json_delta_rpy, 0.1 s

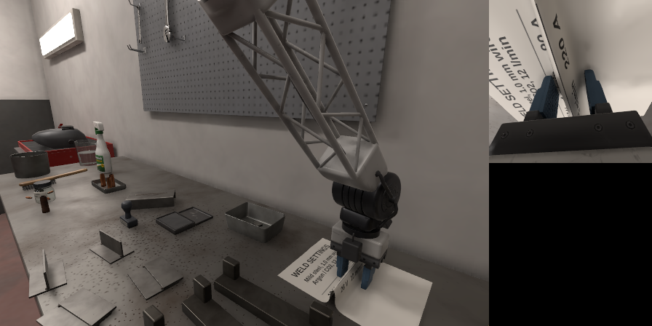R 752 -191 913, 0 0 -100, -4 -100 0, 39. Camera 266 -312 1266, 72 65 -24, 67 -74 0

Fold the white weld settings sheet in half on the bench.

{"arm": {"position": {"x": -0.1, "y": -0.1, "z": 2.1}, "grip": 0.36}}
